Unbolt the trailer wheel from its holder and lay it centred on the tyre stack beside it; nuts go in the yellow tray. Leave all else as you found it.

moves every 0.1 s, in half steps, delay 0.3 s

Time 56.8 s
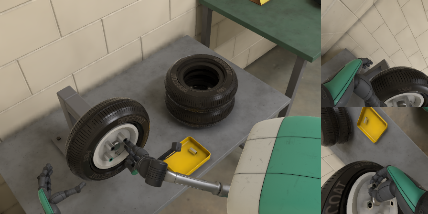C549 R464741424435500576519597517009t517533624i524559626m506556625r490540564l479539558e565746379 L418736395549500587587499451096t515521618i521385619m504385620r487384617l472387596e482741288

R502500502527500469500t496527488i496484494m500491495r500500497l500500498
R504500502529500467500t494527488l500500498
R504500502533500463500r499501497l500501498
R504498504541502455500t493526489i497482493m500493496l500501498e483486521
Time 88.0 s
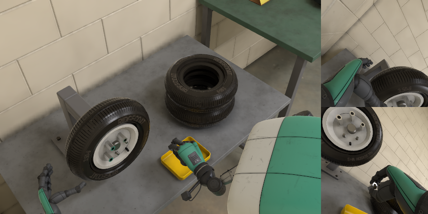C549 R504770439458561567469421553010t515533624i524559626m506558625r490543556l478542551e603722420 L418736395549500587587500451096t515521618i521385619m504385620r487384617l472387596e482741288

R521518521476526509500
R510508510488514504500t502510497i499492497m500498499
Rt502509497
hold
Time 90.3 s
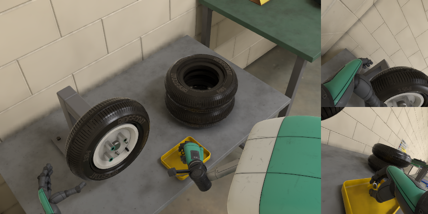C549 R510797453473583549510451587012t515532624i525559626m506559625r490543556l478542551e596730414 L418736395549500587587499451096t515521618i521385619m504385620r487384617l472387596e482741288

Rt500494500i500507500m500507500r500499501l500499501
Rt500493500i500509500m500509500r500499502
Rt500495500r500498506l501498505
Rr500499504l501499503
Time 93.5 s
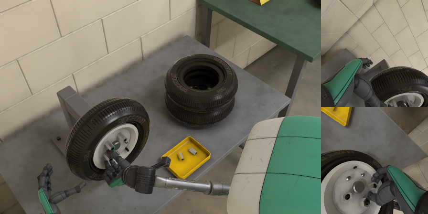C549 R449741411435500576486598488031t515523624i524570626m506570625r490540566l478539559e558743381 L418736395549500587587500451096t515521618i521385619m504385620r487384617l472387596e482741288

R500500500t500503500i500494499m500496500
R500502500502500498500t500504500
R498502500504500496500i500495500m500495500
Rt500503500i500496500m500495500
R500500498502500496500t500503500i500496500m500495500
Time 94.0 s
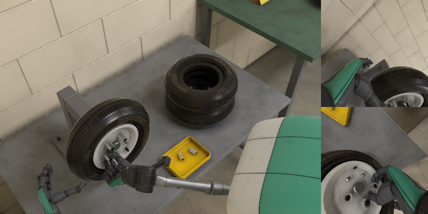C549 R449741412435500576486598488027t515525624i524567625m506568625r490540566l478539559e559743381 L418736395549500587587500451096t515521618i521385619m504385620r487384617l472387596e482741288

R500500498502500496500i500495500m500495500
R500498500508500492500t500503500i500496500m500495500
R500500500515500483500t500503500i499496500m500495500
R500500500523500473500t500504500i499500500m500495500e478484515
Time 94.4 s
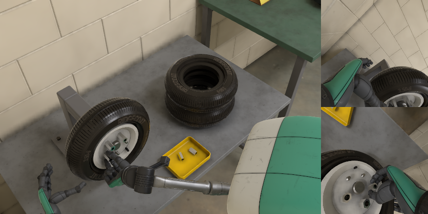C549 R449742412435500576489599490017t515529624i524561625m506561625r490540566l478539559e558742381 L418736395549500587587500451096t515521618i521385619m504385620r487384617l472387596e482741288

R500498500527500469500t500502499i499499499m500499499e475478523
R500498500527500469500t501513496i499493498m500495497r500500498l501500499e473476525
R500500500527500469500t501522492i498487496m499491495r500500497l501501497
R502500500527500467500t501522492i498487495m499490495e474478511
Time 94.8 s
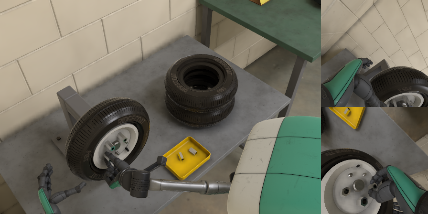C549 R449742412435500576503600502013t516531624i524560626m506557626r490540566l478539559e555741382 L418736395549500587587500451096t515521618i521385619m504385620r487384617l472387596e482741288

R502500500527500467500t500518494i498490496m500492496r500500497l501500497e474474515
R502500500527500469500t499517494r500500497l500500498e475472519
R502502500527500469500t497517494l500500498e475474517
R502500500527500469500t496520493i498489496m500492496r500500497l500500498e474472515
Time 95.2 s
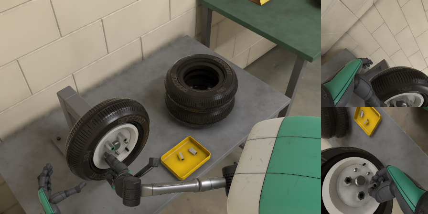C549 R449742412435500576525595521009t518533624i524557625m505556625r490540563l479540557e550736386 L418736395549500587587500451096t515521618i521385619m504385620r487384617l472387596e482741288

R502500500527500469500t495518494i498491497m500493497l500501498e472470513
R500500498531500465500t494521492i498490496m499492496r500501497l500501498e469462517
R500500500539500455500t494523491i498489496m499491496l500501498e462456513
R502500500550500442500t493525489i498487495m499490495r500501498l500501498
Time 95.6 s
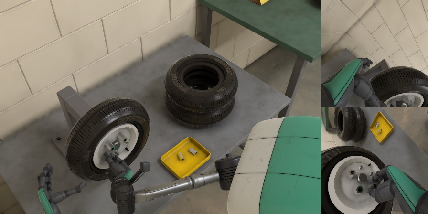C549 R449742412434500576544581538009t520533624i524557625m506556624r490540560l479540554e545731389 L418736395549500587587500451096t515521618i521385619m504385620r487384617l472387596e482741288

R502498502566500426500r500501499
R502500502577502413500t490525490l500501499e477496459
R502498502581502407500t492523490r499501499e491510458
R504498502583502405500t491522490i496486494m501494496r499501499e505518474
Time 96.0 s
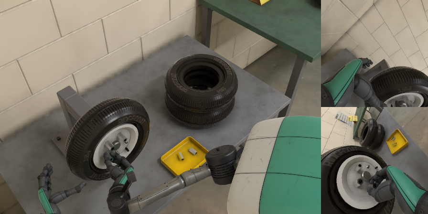C549 R449742412434500575566547558007t522534623i525557625m505554624r490541557l478541551e538723391 L418736395549500587587500451096t515521618i521385619m504385620r487384617l472387596e482741288

R504498502583500405500t489521491i496485494m501496498e520522499
R502498500583500405500e537528525
R502498500583498405500t489522490r500501500e552528548
R502498500585498405500
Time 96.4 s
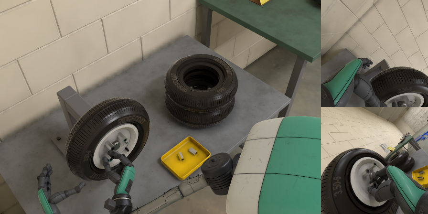C549 R449742412435500576570463561004t522536623i524558625m505552623r490542556l478542551e535724384 L418736394549500587587499451096t515521618i521385619m504385620r487384617l472387596e482741288

R500498502585498407500
R500498500583498407500t491522490m501492496e552466608
R500498500583498405500
R500498502583498405500e551430606
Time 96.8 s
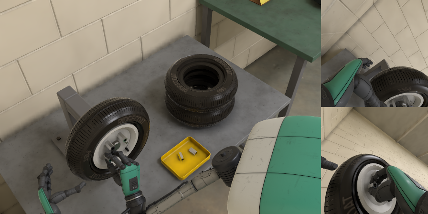C549 R449742412435501576523405520006t517535623i525558625m505554624r490543556l478542551e544728392 L418736395549500587587500451096t515521618i521385619m504385620r487384617l472387596e482741288

R500498500583498405500t496520491i496487495
R500500500581498403500e543410581
R500500500581498403500
R500500500569496418500e520414547
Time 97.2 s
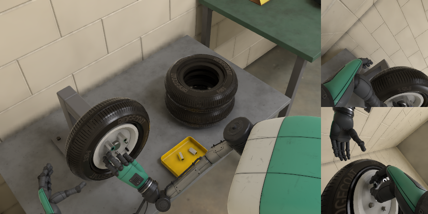C549 R449742412436500577459416465006t513536623i525558625m505557625r490543556l478542551e554719413 L419736395549500587587500451096t515521618i521385619m504385620r487384617l472387596e482741288

R500500500540496451500t500519492i496486494m501488494
hold
hold
R500502498t506522491m500486493
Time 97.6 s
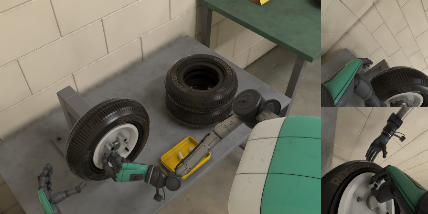C549 R449741412435498576426479436006t511536622i525558625m505558625r490543556l478542551e561702426 L419736394549500587587500451096t515521618i521385619m504385620r487384617l472387596e482741288

Rt506520492i496488495m500488494
R500502498498500496500t505510497i498495498m500495497r500498502l501498502
R500502498500500494500t503496500i498505499m501506499r500499504l501498506
Rt502489502i499510500m501511500r500499506
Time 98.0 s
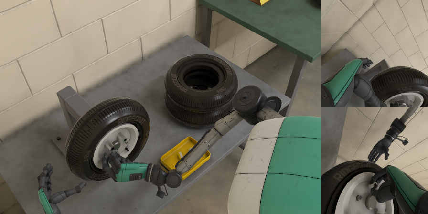C549 R449741412435498576426483435006t512536622i525558625m506558625r490543556l478542551e561699427 L419736395549500587587500451096t515521618i521385619m504385620r487384617l472387596e482741288

R498502498488500510500t502487502i499510500m501511501r500499505l500499504
R498500498457500545500i499508501m501508501r500500502
R500498498430500578500t500497500i499503500m500502500r500500502l500500502e487580460
R500498496419500595500r500500502
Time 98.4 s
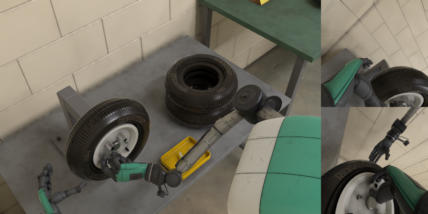C549 R449742412435500576425485435021t515530624i524565625m506566625r490541561l479540556e561699428 L418736395549500587587500451096t515521618i521385619m504385620r487384617l472387596e482741288

R498496496417500599500i500502500e457588421
R500500496417500597500i501500500m500499500r500500502l501500501
R500498496417500597500e447570398
R502500498417502597500i500499500r500499501
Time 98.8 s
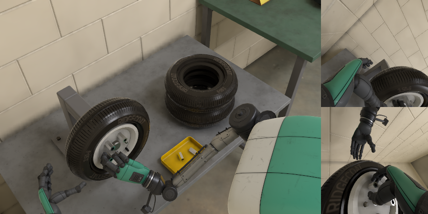C549 R449742412435501576450424458030t515524624i523569625m506570625r490541564l478540558e559712421 L419736395549500587587500451096t515521618i521385619m504385620r487384617l472387596e482741288

R502496498417502599500r500499501e444540388
R506496508415504597500
R504496506415502597500m499504501
R502500502413502597500e460494429
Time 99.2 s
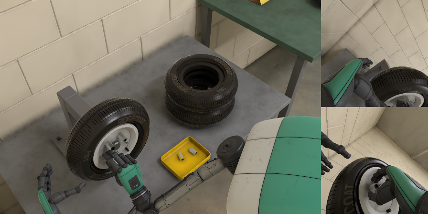C549 R448742410434501575512401511028t515524624i524569625m508566624r490541566l479540559e549726401 L418736394549500587587499451096t515521618i521385619m504385620r487384617l472387596e482741288

R502502502413502595500e465478465
R498498500415500595500m500502501e474472499
R498498500417500595500e489476522
R500498500417500595500e501484540
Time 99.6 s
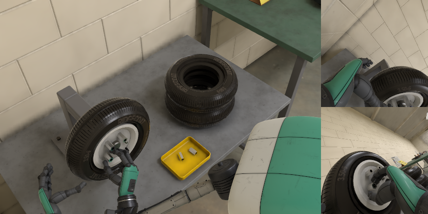C549 R449742412435500576566452557029t515524624i523569625m506568625r490540566l479540559e540729383 L419736395549500587587500451096t515521618i521385619m504385620r487384617l472387596e482741288

R500500502415500593500m500499500e518494551
R500500498415500593500i501502501
R498500496415500593500t500504500i500497500m500495499e562560498
R500498500417500595500i500495500m500495500
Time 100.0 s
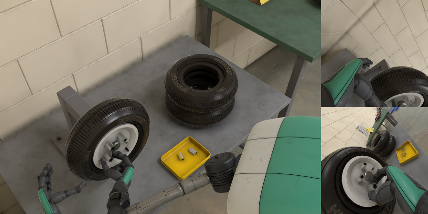C549 R449742412434499576570538561029t515524624i523568625m506570626r490540566l479540559e537725386 L418736395549500587587499451096t515521618i521385619m504385620r487384617l472387596e482741288

R504498504419500595500t500504500i500494500m500495500
R502498502419500595500t500503500i500495500m500496500
R502498502431500580500t500503500i500495500m500495500
R502498502462500547500t500499500i500494500m500495500
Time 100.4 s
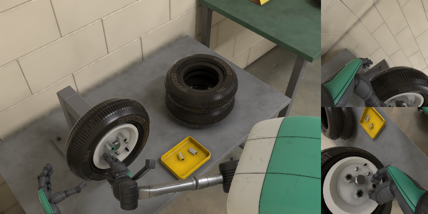C549 R449742411435501576522596518022t515528624i524565625m506565625r490540566l479540559e548734388 L418736394549500587587500451096t515521618i521385619m504385620r487384617l472387596e482741288

Ri500495500m500495500
Ri500494500m500500499
Ri500494499m500501499
Rt500503500i499498499m500497499
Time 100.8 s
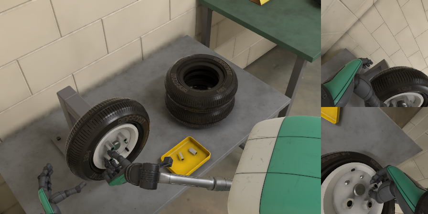C549 R449741412435500576476595479015t515529624i524559626m506560626r490540566l479540559e561743384 L419736395549500587587500451096t515521618i521385619m504385620r487384617l472387596e482741288

R500498500500500500500t501508499i499497498m500495499r500500498l500500499
Rt501512497i498495498m500493498r500500497l500500497
hold
R500498498523500473500t500507498r500500497
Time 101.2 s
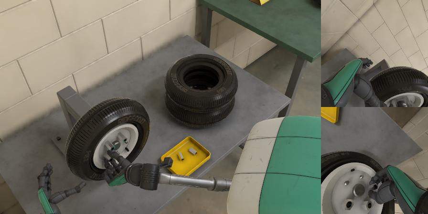C549 R449742412435500576477595480013t515529624i524556626m506559625r490540566l479540559e561743384 L418736395549500587587500451096t515521618i521385619m504385620r487384617l472387596e482741288

R500498496554498438500i499495498r500500497l501501498e444466516
R500498496577498413500l501501498
R500498494583500405500t499509498i499494498r500500497l501501498e423440519
R500500492583500405500t499511497m499494498l500500498e419424529
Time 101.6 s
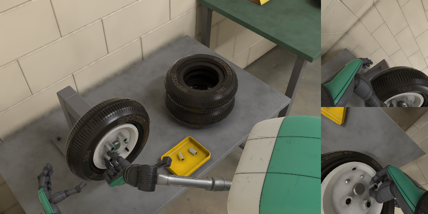C549 R449742412435500576488599490010t516532624i523556626m507558625r490540562l479540556e560742384 L419736395549500587587500451096t515521618i521385619m504385620r487384617l472387596e482741288

R500500494583500405500i499493497r500501497l500500498e421416527
R502500498583502403500m499494497l500500498
R502500498583502403500t497510497i498492497m500494497r500501498
R500500498583502405500r500501498l500501499e479498459
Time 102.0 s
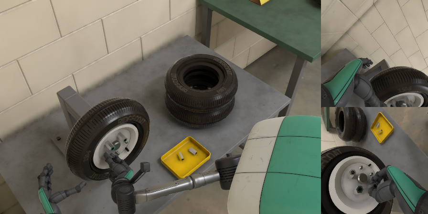C549 R449741412434500575548576543010t517532624i524557626m506558625r490540559l479541553e545730389 L419736395549500587587500451096t515521618i521385619m504385620r487384617l472387596e482741288

R500500498583500405500e495514466
R502502496583500403500e509520484
R502502498583500403500i498493497r499502499e524522507
R500504498583500405500e541528531
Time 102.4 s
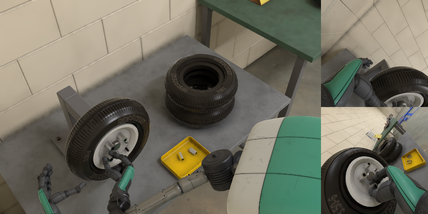C549 R449741412435500576576498565009t516532624i524556625m506558625r490541557l479541552e535722386 L418736394549500587587500451096t515521618i521385619m504385620r487384617l472387596e482741288

R502504498585500405500
R502504498585500405500
R502502498585498405500
R502504498585498405500
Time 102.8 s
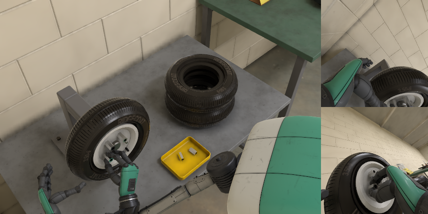C549 R449741411435501576547422541010t516532624i523556625m506558625r490543556l478542551e540727387 L418736394549500587587500451096t515521618i521385619m504385620r487384617l472387596e482741288

R504504500585498405500e553442604
R504504500585500405500
R504502500583500403500i499494498l500500499e545414589
R504502500583500403500
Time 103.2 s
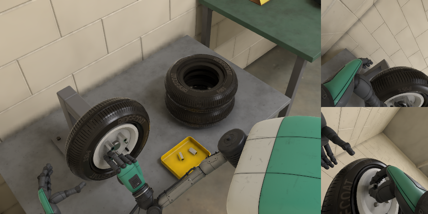C549 R449741411435500576484402487010t515532624i523556625m506558625r490543556l478542551e550724405 L418736395549500587587500451096t515521618i521385619m504385620r487384617l472387596e482741288

R504502500583498403500t499509497i499495498e526400559
R504502500562496428500t499504499i499498499m500497499
R504500500531498463500t500499500i499500500m500501500l500500501
R504500500510500488500i500501500
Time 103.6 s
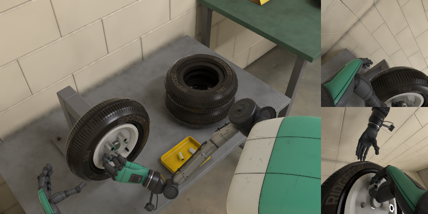C549 R449741411436500577432454443010t515532624i524556625m506558625r490543556l478542551e559708423 L418736395549500587587499451096t515521618i521385619m504385620r487384617l472387596e482741288

Rt500498500i500501500m500502500
R502500500479500523500t500498500i500502500m500502500
R500500500446500560500t500496500i500503500m500503500e495564474
R500500500425500586500t500494500i500511499m500508499r500498503l500500502
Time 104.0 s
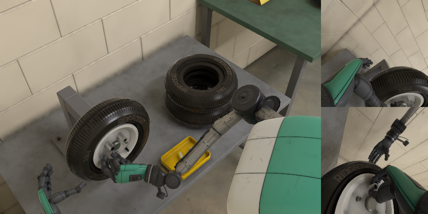C549 R449742411435500576425485436013t516531624i523558626m506560625r489543556l478542551e560698427 L418736395549500587587499451096t515521618i521385619m504385620r487384617l472387596e482741288

R500498498417500597500t500496500i500512499m500509499r500499503l501498505e468592433
R502500498417500599500m500506500r500498506l502497504
R500498496417500599500i500502500m500502500r500499503l501498505e451578404
R502500496417500599500i500498501l500500503
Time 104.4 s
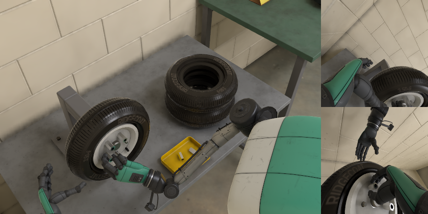C549 R449742411435501576442434452025t516526624i523565625m506566625r490542557l477542552e559708423 L419736395549500587587500451096t515521618i521385619m504385620r487384617l472387596e482741288

R502498496417502597500m500499500r500500502l500500503e446552390
R504500502415504597500
R506496508415504597500r500500502
R504498502415502597500m499503502r500500502e459504415
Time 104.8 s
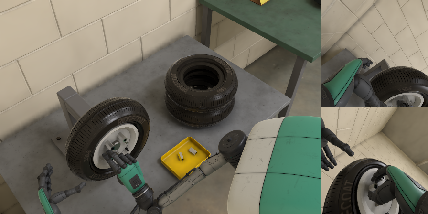C549 R448742410433500574502400503029t516525624i523570625m508569624r490541561l478539558e550724405 L418736394549500587587499451096t515521618i521385619m504385620r487384617l472387596e482741288

R502500500415500595500m500501501r500500502e462488445
R500500498415500595500e471478477
R500498500415502595500r500500501e480476503
R500500500415502595500e493482526
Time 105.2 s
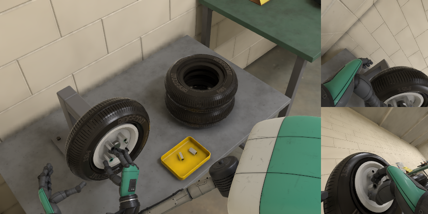C549 R449741411434500575561440553029t515525624i523569626m506569625r490541564l478539559e541729385 L419736395549500587587500451096t515521618i521385619m504385620r487384617l472387596e482741288

R500498500417500595500e507488546
R500500500417500593500e524500551
R500498496415500593500i500498500m500498500e549536522
R500500496415500593500t499504501i500494500m500494500e569572482
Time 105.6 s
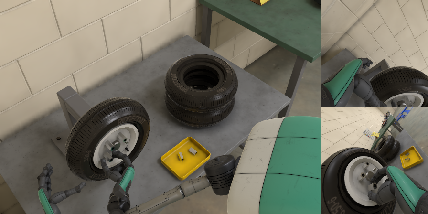C549 R449742411435499576573525563029t515525624i523568626m506569626r490541565l478539559e537725384 L418736395549500587587500451096t515521618i521385619m504385620r487384617l472387596e482741288

R502498502417500595500
R504498506419500595500t500505500i500494500m500494500
R502498504419500593500t500506500i500494500m500494500
R502500502442500568500t500506500i500494500m500494500e562536484
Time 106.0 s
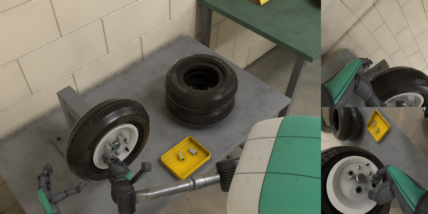C549 R449742411435501576532591526024t515526625i523565626m506566626r490541565l478539559e545732388 L418736395549500587587499451096t515521618i521385619m504385620r487384617l472387596e482741288

R502500500473500533500t500505500m500494500
Rt501503499i500497499m500498499
Rt502508497i499495498m500495497r500500499l501500499
Rt502514495i499493497m499494496r500500497l501500497
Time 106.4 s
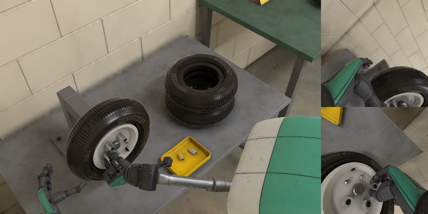C549 R449741411435501576478595480013t514532625i524560626m506560626r490541565l478539559e560743384 L418736395549500587587500451096t515521618i521385619m504385620r487384617l472387596e482741288

Rt502516495i498492497m499493496
Ri498492497r500500497
R502500498r500500497l501501497
Rm500494498
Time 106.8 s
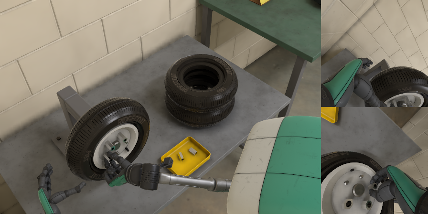C549 R449741411435500576477595479010t514533624i524558626m506558625r490541563l479539557e561743384 L418736395549500587587499451096t515521618i521385619m504385620r487384617l472387596e482741288

Rr500501497
Rt503515495r500501497l500500498
R502500498
R502500498510500490500
R502502496539500457500i499491497r500501498l500501499
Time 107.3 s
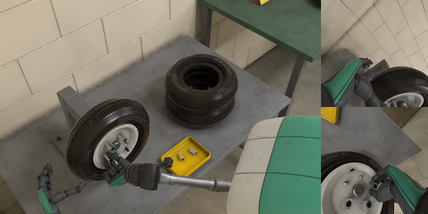C549 R449741411435500576477595480010t514533624i523558625m506557625r490541560l479540554e561743384 L418736395549500587587499451096t515521618i521385619m504385620r487384617l472387596e482741288

R502502496568500424500e434462514
R502500496581500407500e423448519
R502500494583500403500t501515495m500496498r500501499l500501499e421432531
R502500494583500403500e421418533
